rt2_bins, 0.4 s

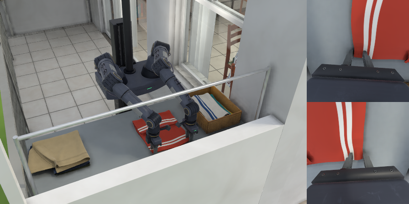R 632 -121 815, 0 0 -100, 100 0 0, 30. L 635 113 816, 0 0 -100, -100 -1 0, 30. Base. Camera 1801 -671 2143, -72 34 -60, 43 90 0

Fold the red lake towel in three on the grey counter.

0 128 128 128 128 127 128 201 128 128 127 128 129 128 201 128 128 128
